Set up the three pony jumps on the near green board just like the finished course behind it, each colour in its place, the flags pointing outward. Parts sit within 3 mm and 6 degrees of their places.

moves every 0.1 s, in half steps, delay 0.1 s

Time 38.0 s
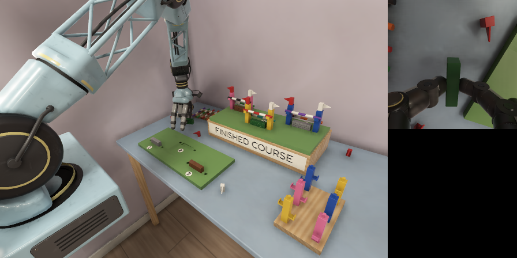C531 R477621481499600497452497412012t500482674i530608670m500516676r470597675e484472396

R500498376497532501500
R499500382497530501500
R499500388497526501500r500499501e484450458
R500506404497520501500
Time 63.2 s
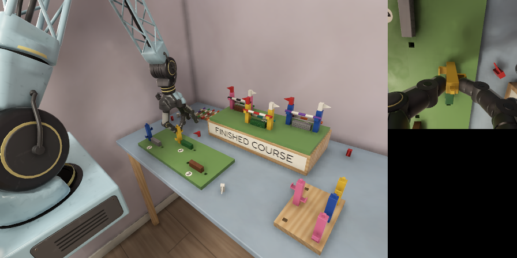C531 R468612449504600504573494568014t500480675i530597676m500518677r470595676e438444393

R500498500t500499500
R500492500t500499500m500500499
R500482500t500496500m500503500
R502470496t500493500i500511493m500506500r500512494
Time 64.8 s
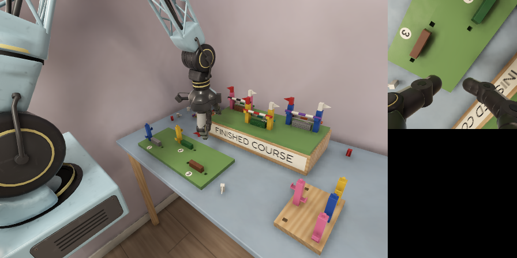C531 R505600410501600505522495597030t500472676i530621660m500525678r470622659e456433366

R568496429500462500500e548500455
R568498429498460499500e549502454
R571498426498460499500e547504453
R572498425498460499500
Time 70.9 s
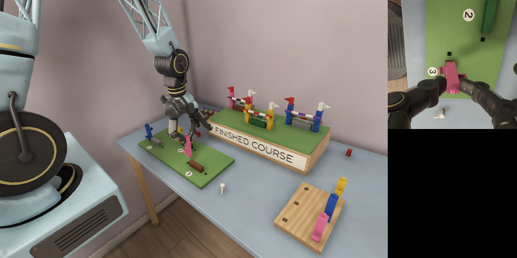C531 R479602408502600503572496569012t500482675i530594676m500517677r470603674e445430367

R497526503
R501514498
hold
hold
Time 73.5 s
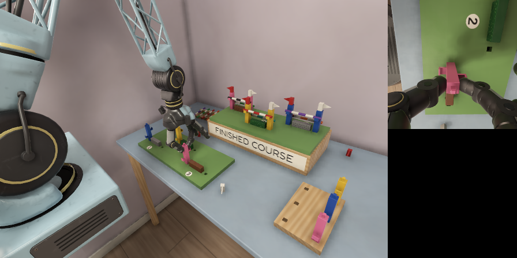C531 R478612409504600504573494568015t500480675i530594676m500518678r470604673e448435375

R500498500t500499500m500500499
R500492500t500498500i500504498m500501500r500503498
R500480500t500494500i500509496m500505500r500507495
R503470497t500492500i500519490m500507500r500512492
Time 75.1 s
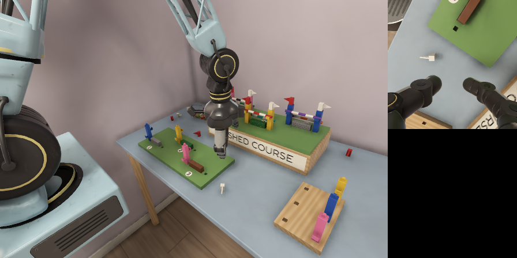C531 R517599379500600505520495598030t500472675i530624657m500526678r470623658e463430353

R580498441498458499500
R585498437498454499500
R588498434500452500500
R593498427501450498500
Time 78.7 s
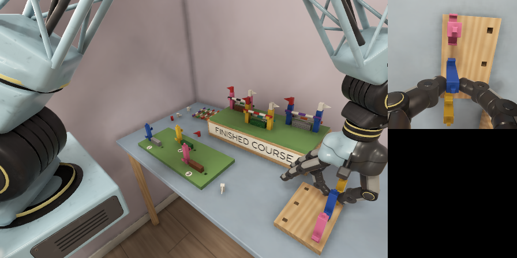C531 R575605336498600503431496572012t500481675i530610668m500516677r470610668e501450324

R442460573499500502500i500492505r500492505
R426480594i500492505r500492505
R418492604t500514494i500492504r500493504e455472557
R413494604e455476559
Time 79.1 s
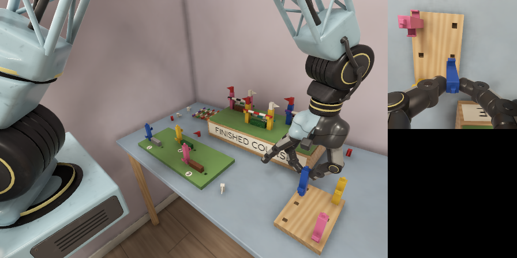C531 R561600354497600503431496572012t500481675i530601674m500516677r470601674e490442333

R411496603
R412496601499500502500i500496501r500498500
R408498600
R405498598r500498501
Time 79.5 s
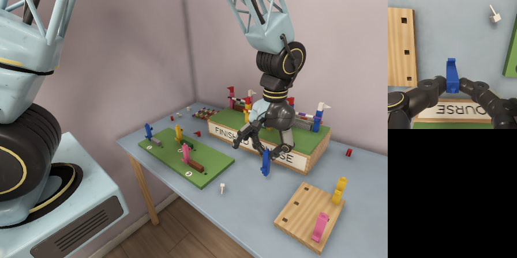C531 R541599376497600502431497573012t500481675i530595676m500516677r470597675e480437345

R403496593501500503500r500497501
R402494590
R398494589499500502500e448488545
R396494588e447488547
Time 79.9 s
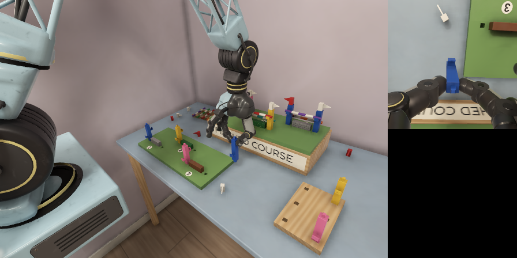C531 R519598396496600502431496573012t500481675i530594676m500516677r470594676e469434354

R394494587499500502500e449490541
R394496582e451494537
R393494580e450494535
R389492578501500503500e451494533
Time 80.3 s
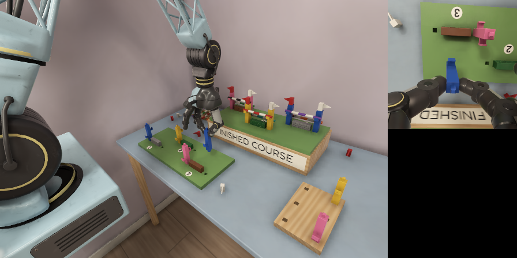C531 R496597414496600501432497573012t500481675i530594676m500516677r470594676e458432363

R389494574
R388496571
R385496568499500502500
R382498564
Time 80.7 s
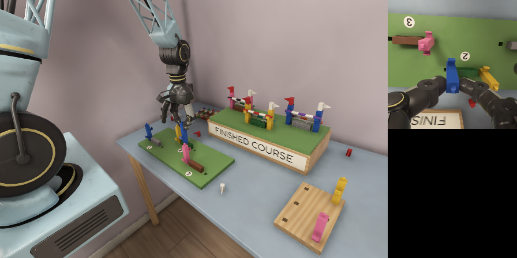C531 R472596430495600501432496573012t500481675i530594676m500516677r470594676e447432370

R386508561
R395522556
R421538542
R451548527501500503500
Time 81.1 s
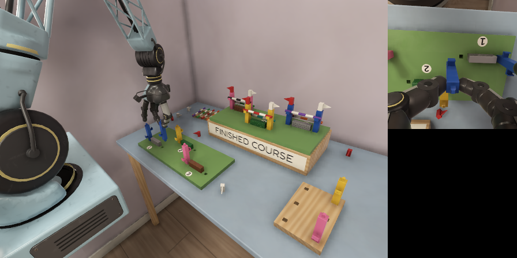C531 R449601442495600500432497573012t500481675i530594676m500516677r470594676e438435380

R479542513
R494528504
hold
R501502498
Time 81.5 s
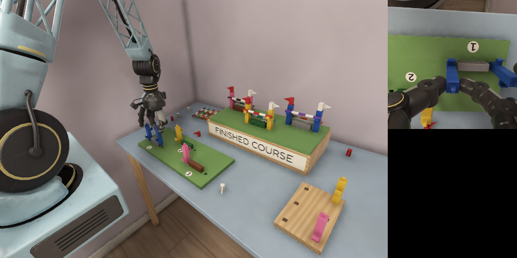C531 R446607443494600500432496573012t500481675i530594676m500516677r470594676e439438385

hold
hold
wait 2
R503500499
hold
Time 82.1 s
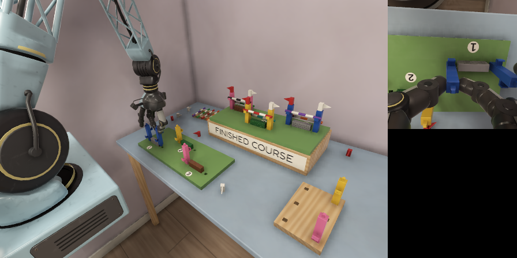C531 R447607443494600500432496573012t500481675i530594676m500516677r470594676e439438385

hold
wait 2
R501502498503498497500
R499504497
R499504497503500497500
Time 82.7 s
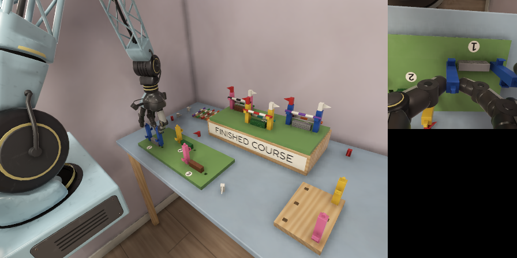C531 R447607443495600502431495572012t500481675i530594676m500516677r470594676e439438385

R500506500503500497500
R500506500
R501508498
R501506498
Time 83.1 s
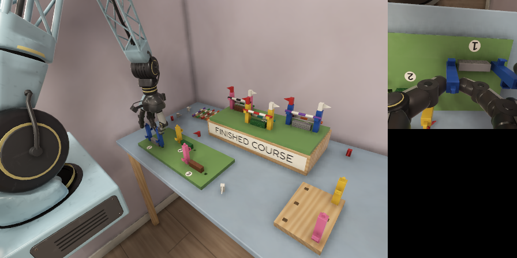C531 R447609443496600503431495572012t500481675i530594676m500516677r470594676e439439386

R498506499
R498504499
R500506500
R502506501
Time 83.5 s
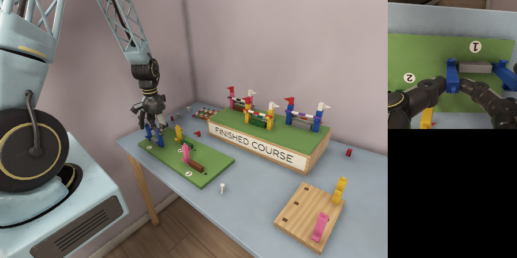C531 R447610443497600503431495572012t500481675i530594676m500516677r470594676e439439387

R500508500
R500508500
R501506498
R501502498502500501500
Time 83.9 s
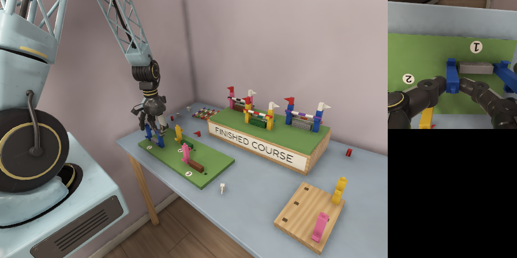C531 R447612443496600503431495572012t500481675i530594676m500516677r470594676e439440388

hold
R500500500
hold
hold
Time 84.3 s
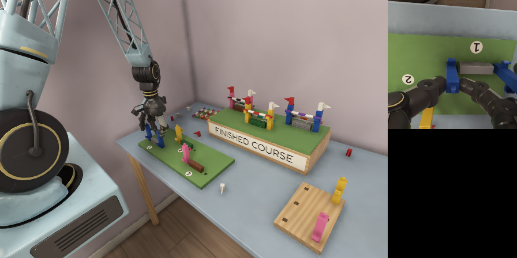C531 R447612443496600504431494572012t500481675i530594676m500516677r470594676e440440387

R500502500t500511496m500482493
Rt500504499m500494498
Rt500499500m500501500
hold
R500500500t500499500
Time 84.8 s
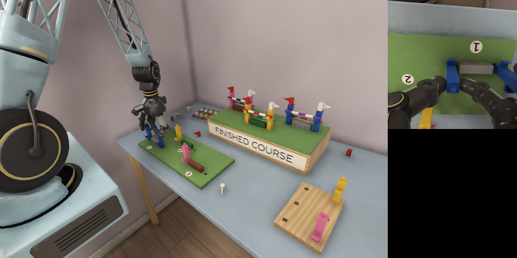C531 R447612443496600504431494572016t500480675i530594676m500519678r470594676e440440388

R500494500t500499500m500500499
R500480500t500497500i500502499m500503500r500502499
R500466500t500493500i500511495m500507500r500511494e486482477
R500442500t500492500i500520489m500507500r500520489e479470458
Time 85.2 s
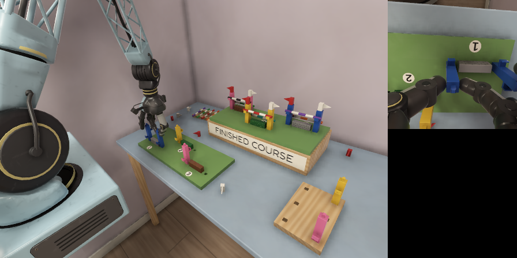C531 R447608443496600504431494572021t500477676i530597675m500521678r470596675e438438385

R503424497t500495500m500505500e479462443
R521432477500502500500i500516489m500502500r500515491
R542454453499504502500i500512491r500512491
R567476431499512502500i500509493r500510492
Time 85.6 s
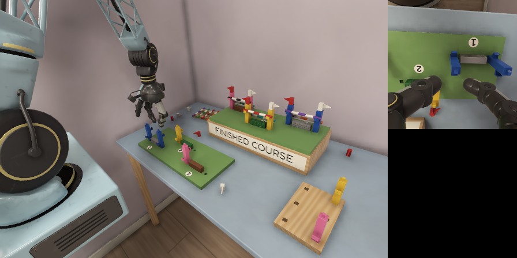C531 R451595438496600505432494573030t500472676i530617662m500526678r470617663e437430372

R583490416498520499500i500506495r500507494
R588498408498528499500i500504497
R587504407498534499500r500502498
R589504406498540499500
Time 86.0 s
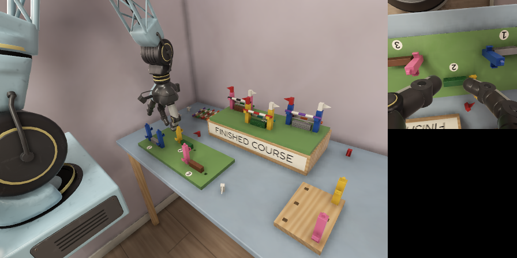C531 R470594419497600505448494585030t500472676i530625657m500526678r470624658e442427361

R590502404498542499500
R588502403498542499500
R587502405498542499500e520496474
R588502408498542499500e522500479
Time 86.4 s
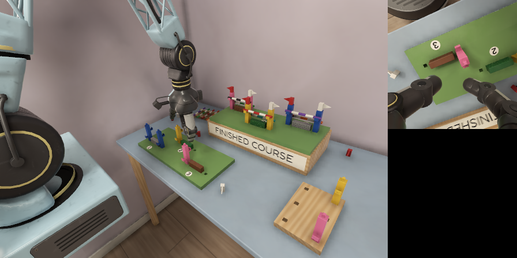C531 R489594398498600506477494597030t500472676i530625657m500526678r470624657e448426353

R588504410498542499500
R588504408498542499500
R589502406498542499500
R587502407498542499500
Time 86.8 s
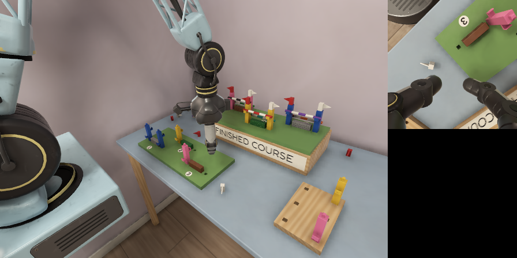C531 R508595378499600506509494599030t500472676i530625657m500526678r470624657e455426348

R587504407498542499500
R587506405496542498500
R589506406496542498500
R588504408498542499500e545518491
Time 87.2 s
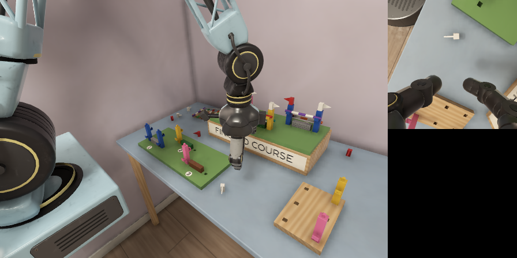C531 R527596358501600504540496592030t500472676i530625657m500526678r470624657e465429344

R589502406499542497500e546520490
R589502406499538497500e551522488
R588504408498532499500e555526485
R587504411498526499500e556528483
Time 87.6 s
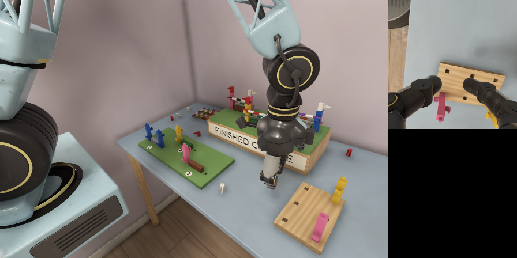C531 R547596338502600504564496576030t500472676i530625657m500526678r470624657e477434341

R580506417498518499500e553528479
R565504432499510497500e544526480
R548506449501504498500
R528506471
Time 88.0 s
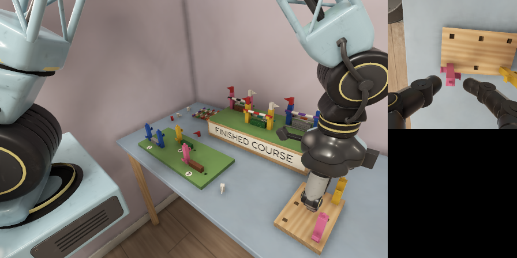C531 R561598323503600504571496570030t500472676i530625657m500526678r470624657e487440336

R512510488
R503508497
hold
hold
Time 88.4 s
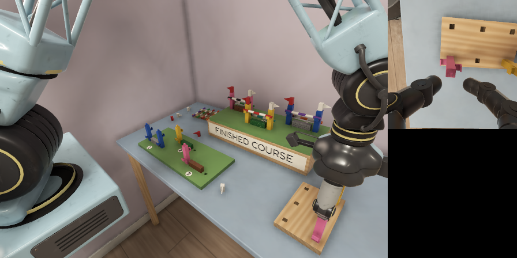C531 R563599321503600504571496570030t500472676i530625657m500526678r470624657e489441336

hold
hold
hold
R500510500498504499500
R500524500498506499500
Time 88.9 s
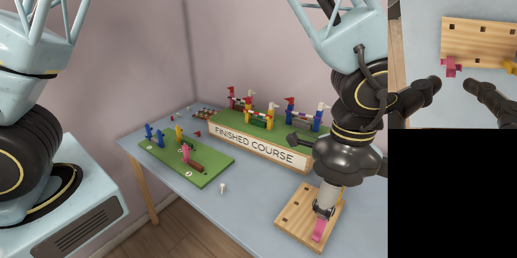C531 R563600321503600503572496569030t500472676i530625657m500526678r470624657e489441336

R500536500
R499540497500502500500
R498536499500502500500
R499530502t500501500m500499500
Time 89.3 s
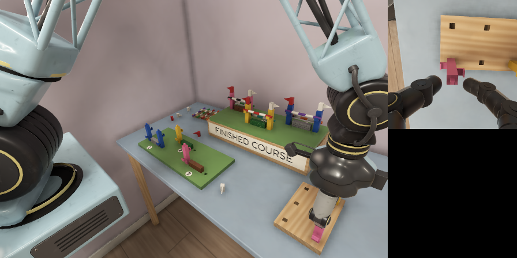C531 R563608321503600502574496568030t500472676i530625657m500526678r470624657e494445336

R500520500t500505500m500496500
R501512498t500508500m500492500
Rt500500501m500497500
Rt500505498i500497502m500491497r500498502
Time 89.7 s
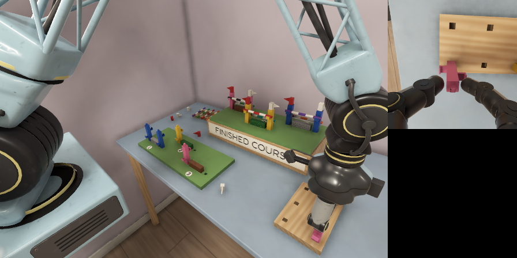C531 R563611321503600502574496568020t500477676i530625657m500520678r470624657e496447336

Rt500501500i500500499m500500501r500501500
Rt500505500i500501499m500497501
Rt500501500m500500501r500501500
Rt500510497i500498502m500484494r500495504
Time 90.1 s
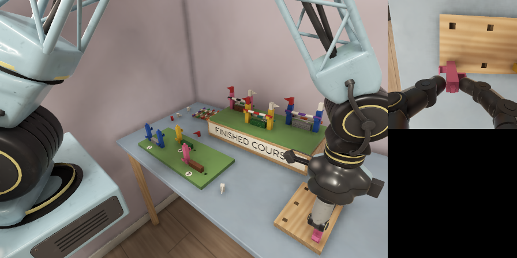C531 R563611321503600502574496568016t500479676i530625656m500519678r470625656e496447336

R500498500t500518493i500493506m500472487r500493506
R500486500t500521491i500493506m500469485r500490508
R497474503i500492506r500493505
R484466517t500519492i500492506m500472487r500495504
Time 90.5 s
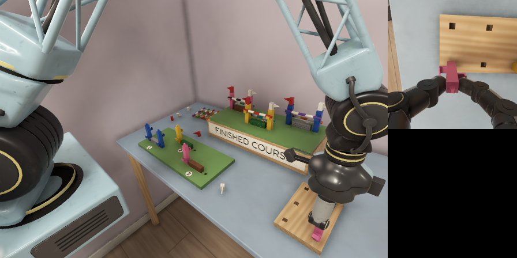C531 R562608321503600503574496568012t500481675i530618662m500516677r470611668e494445336

R468466534t500518492i500492506m500473487r500498501
R444474558t500517493i500492505m500474488
R425486576i500492505r500501500
R413496589i500492505m500475488e445472541
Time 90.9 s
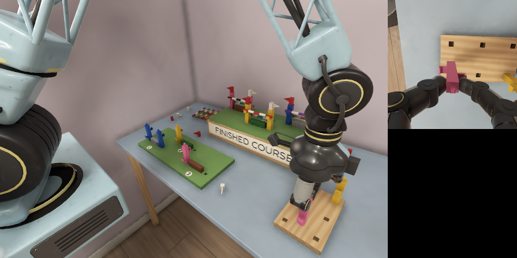C531 R551603333504600503574496568012t500481675i530608669m500516677r470605672e483439341

R412500592501498503500t500516493i500492505m500475489r500503498e446476544
R411500594i500492505r500499500e447480542
R412500592i500492504m500476489r500497502e444480539
R412498592e445482537
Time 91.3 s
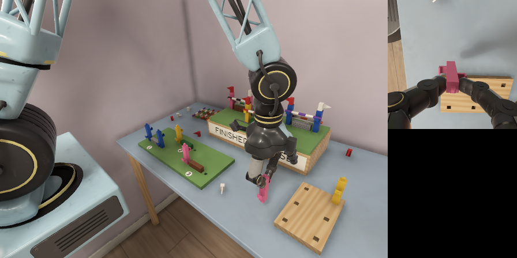C531 R532603353503600503573496568012t500481675i530599674m500516677r470606671e471434350

R412498592r500496502e443484536
R410498592i500497501r500499501e443486536
R410498592e444488534
R413500589r500499500e447492536
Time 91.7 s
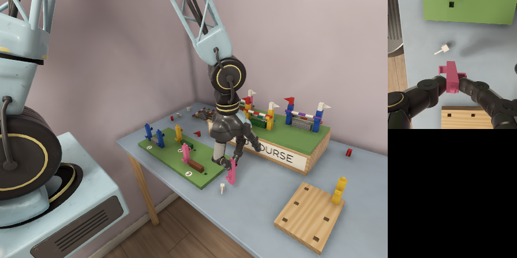C531 R512602373503600503573496568012t500481675i530595676m500516677r470605672e458431358

R421504586r500503498e452498536
R435512570e469504532
R452518549r500499500e486508527
R473518527504498502500r500498501e503508519
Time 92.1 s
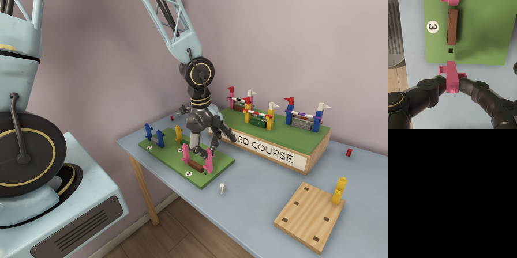C531 R498605388503600502573496568012t500481675i530594676m500516677r470606671e450431366

R488516512e510508511
R497510503r500497501e512506503
Re505502498
hold
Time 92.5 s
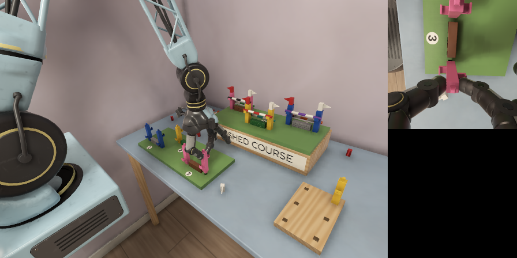C531 R497607389502600504573496569012t500481675i530594676m500516677r470601674e452432368

R500498500r500496502
R500500500r500495502
R499504502500502500500
R499508502
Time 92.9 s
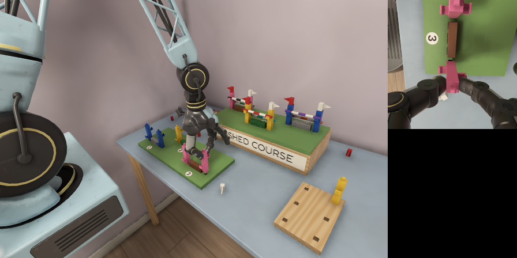C531 R496607389502600504573496568012t500481675i530594676m500516677r470596676e452432368

R499508502500502500500
R499506502
R500506500
R500506500
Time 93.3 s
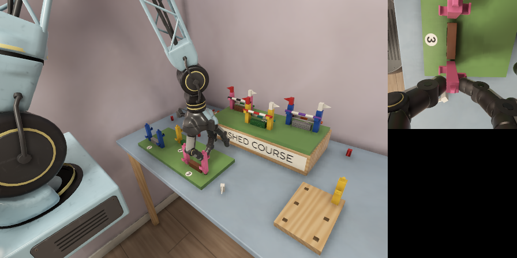C531 R496609390502600504574496568012t500481675i530594676m500516677r470595676e453433369

R500506500
R500506500
R500506500
R500508500
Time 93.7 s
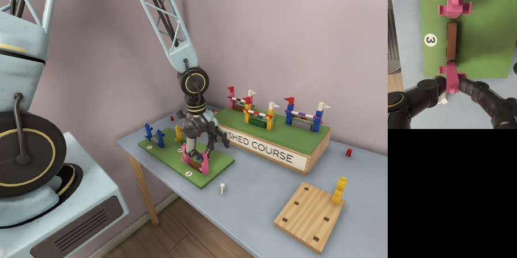C531 R496610390502600504574496568012t500481675i530594676m500516677r470595676e454434370

R500508500
R500506500
R500504500
hold
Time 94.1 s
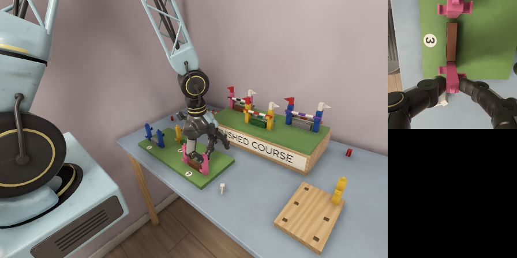C531 R496612390502600504574496568012t500481675i530594676m500516677r470595676e456435370

hold
Rt500512495m500481492r500499500
R500504500t500504499m500493498r500499500
Rt500499500m500500501r500501500
R500502500m500501500r500501500
R500498500t500499500
R501492498t500499500m500500499
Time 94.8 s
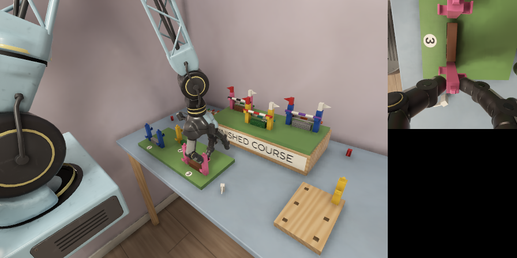C531 R496612390502600504574496568016t500480675i530594676m500519678r470596676e456435370

R501482498t500497499m500502499
R503470499t500493500i500510495m500507500r500509495
R508446497500502500500t500492500i500519489m500507500r500517491
R522430490500508500500t500495501i500520489r500517490
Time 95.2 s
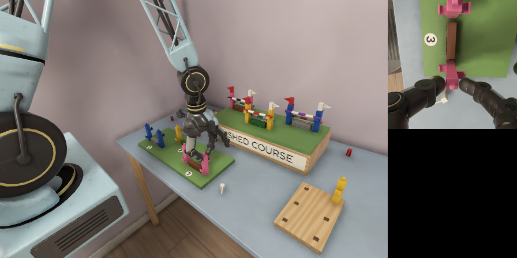C531 R497607390502600504574496567023t500476675i530598674m500522678r470599674e450431367

R554436476500522500500i500519487r500516489
R587452462498536499500i500514490r500514489
R608474453497550501500r500511491
R611490450499562502500i500505496
